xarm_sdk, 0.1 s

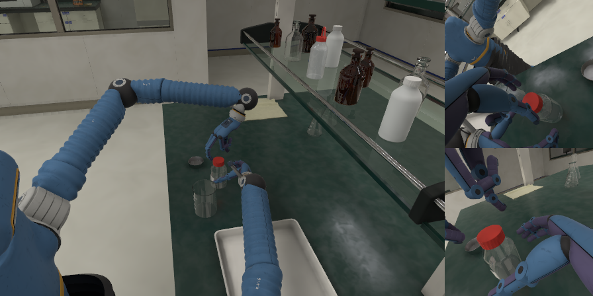R 640 492 79, -58 62 -53, 73 69 0, 116, tips 15 -24 140, 23 107 142, 6 107 142, -10 108 137. L 641 527 168, 0 0 -100, 92 40 0, 73, tips 20 -17 145, 23 -105 142, 6 -105 142, -9 -23 72. Camera 447 -427 846, 16 81 -56, 98 -20 0
right.set_servo_cartesian([640.4, 492.1, 79.3, 179.8, -58.0, 133.7])
right.set_gripper_position(848)
right.move_thumb(15.1, -24.1, 139.9)
right.move_index(23.0, 106.6, 142.2)
right.move_middle(6.0, 107.0, 142.1)
right.move_ring(-10.5, 107.5, 137.4)
left.set_servo_cartesian([641.4, 527.4, 167.7, 179.9, -0.1, 113.3])
left.set_gripper_position(534)
left.move_thumb(20.4, -17.0, 144.6)
left.move_index(23.0, -105.0, 142.1)
left.move_middle(6.0, -104.9, 142.1)
left.move_ring(-8.5, -23.4, 71.5)

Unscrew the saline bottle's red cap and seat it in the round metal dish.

right.set_servo_cartesian([619.1, 507.8, 62.0, 179.8, -58.0, 133.8])
right.set_gripper_position(795)
right.move_thumb(15.2, -20.6, 141.3)
right.move_index(23.0, 101.6, 142.2)
right.move_middle(6.0, 102.0, 142.1)
right.move_ring(-10.5, 102.5, 137.4)
left.set_servo_cartesian([643.2, 522.4, 146.5, 179.9, 0.0, 113.3])
left.set_gripper_position(532)
left.move_thumb(20.2, -16.1, 144.3)
left.move_index(23.1, -104.9, 142.2)
left.move_middle(6.0, -104.8, 142.1)
left.move_ring(-8.7, -23.3, 71.4)
